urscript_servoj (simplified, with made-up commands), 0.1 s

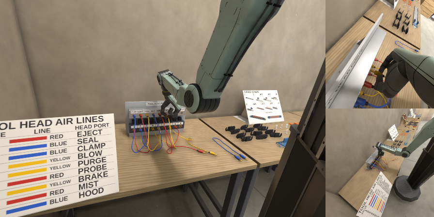R joints 42 17 83 -18 -98 100, 447 -394 142, 34 13 -93, -74 -58 -35, 1, tips 22 41 129, 24 68 131, 8 54 76, -14 52 68. Torso joints 831. Base. Camera 103 386 491, 41 -85 -32, -89 -45 6
servoj([0.7381, 0.3029, 1.4573, -0.3087, -1.7139, 1.7394])
rq_move(254)
set_thumb([0.022, 0.041, 0.129])
set_index([0.024, 0.068, 0.131])
set_middle([0.008, 0.054, 0.076])
set_ring([-0.014, 0.052, 0.068])
set_torso([0.831])
set_base([0.000, 0.000, 0.0000])

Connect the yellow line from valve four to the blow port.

servoj([0.7389, 0.3124, 1.4432, -0.3084, -1.7093, 1.7398])
rq_move(255)
set_thumb([0.023, 0.047, 0.126])
set_index([0.026, 0.063, 0.128])
set_middle([0.008, 0.054, 0.075])
set_base([0.000, 0.000, 0.0004])
